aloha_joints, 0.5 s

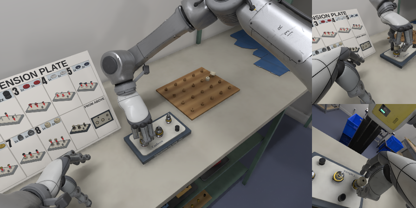R joints 105 37 -126 79 -22 76 42, 547 -81 77, 0 1 -100, -97 26 0, 35, tips 14 25 134, 26 76 135, 6 76 135, -11 43 71. L joints 62 75 -72 117 -106 26 -133, 532 128 78, -6 -46 -89, -91 40 -15, 104, tips 9 10 133, 25 -112 135, 6 -113 135, -11 -113 131. Torso joints 680. Base. Camera 189 160 601, 56 -47 -68, -67 -74 -4
[1.089, 1.307, -1.253, 2.047, -1.856, 0.456, -2.329, 1.00, 0.009, 0.010, 0.133, 0.025, -0.112, 0.135, 0.006, -0.113, 0.135, -0.011, -0.113, 0.131, 1.831, 0.653, -2.203, 1.380, -0.391, 1.318, 0.726, 0.34, 0.014, 0.025, 0.134, 0.026, 0.076, 0.135, 0.006, 0.076, 0.135, -0.011, 0.043, 0.071, 0.680, 0.000, 0.000, 0.000]

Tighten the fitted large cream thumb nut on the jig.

[1.089, 1.307, -1.254, 2.047, -1.855, 0.455, -2.330, 1.00, 0.009, 0.010, 0.133, 0.025, -0.112, 0.135, 0.006, -0.113, 0.135, -0.011, -0.113, 0.131, 1.836, 0.626, -2.201, 1.354, -0.418, 1.368, 0.677, 0.29, 0.015, 0.028, 0.134, 0.026, 0.073, 0.135, 0.006, 0.072, 0.135, -0.011, 0.044, 0.071, 0.680, 0.000, 0.000, 0.000]
